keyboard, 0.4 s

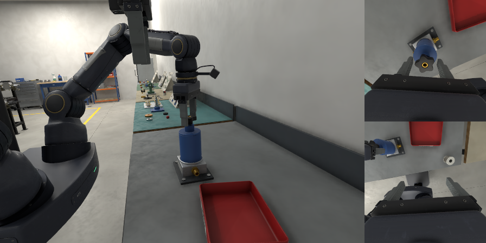R -73 -16 385, 0 100 0, 11 0 -99, 110. L 12 174 622, 0 100 0, -41 0 -91, 64. Base. Camera 1205, -2 28 96, 100 6 0

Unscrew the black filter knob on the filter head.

L> x43
